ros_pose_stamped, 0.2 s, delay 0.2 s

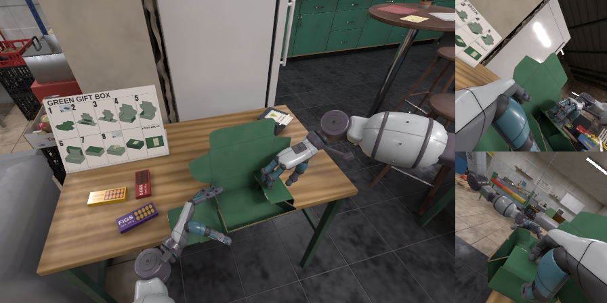R 693 -101 878, 1 25 -97, -2 97 25, 56, tips 22 19 153, 30 96 155, 6 96 155. L 658 114 856, 1 -99 -12, -96 3 -28, 119, tips 24 37 141, 30 -125 155, 5 -130 155. Base. Camera 243 205 1505, 71 -20 -68, -28 -96 -1
right_pose: {position: {x: 0.6926, y: -0.1009, z: 0.8779}, orientation: {x: -0.008, y: 0.992, z: 0.128, w: 0.005}}
right_gripper: {position: 0.0562}
right_thumb: {thumb_x: 0.0217, thumb_y: 0.0195, thumb_z: 0.1532}
right_index: {index_x: 0.0295, index_y: 0.0958, index_z: 0.1545}
right_middle: {middle_x: 0.0057, middle_y: 0.0965, middle_z: 0.1545}
left_pose: {position: {x: 0.6576, y: 0.1135, z: 0.8559}, orientation: {x: 0.452, y: -0.598, z: 0.531, w: 0.396}}
left_gripper: {position: 0.1190}
left_thumb: {thumb_x: 0.0241, thumb_y: 0.0370, thumb_z: 0.1413}
left_index: {index_x: 0.0298, index_y: -0.1246, index_z: 0.1551}
left_middle: {middle_x: 0.0052, middle_y: -0.1302, middle_z: 0.1551}
base: {forward: 0.0000, left: 0.0000, turn_left: 0.000}

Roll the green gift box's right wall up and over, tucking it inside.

right_pose: {position: {x: 0.6923, y: -0.1014, z: 0.8647}, orientation: {x: -0.008, y: 0.994, z: 0.113, w: -0.002}}
right_gripper: {position: 0.0600}
right_thumb: {thumb_x: 0.0215, thumb_y: 0.0203, thumb_z: 0.1531}
right_index: {index_x: 0.0294, index_y: 0.0959, index_z: 0.1545}
right_middle: {middle_x: 0.0050, middle_y: 0.1036, middle_z: 0.1575}
left_pose: {position: {x: 0.6635, y: 0.0961, z: 0.8512}, orientation: {x: 0.525, y: -0.532, z: 0.573, w: 0.336}}
left_thumb: {thumb_x: 0.0243, thumb_y: 0.0386, thumb_z: 0.1399}
left_index: {index_x: 0.0300, index_y: -0.1297, index_z: 0.1532}
left_middle: {middle_x: 0.0025, middle_y: -0.1281, middle_z: 0.1531}
base: {forward: 0.0001, left: 0.0000, turn_left: 0.000}
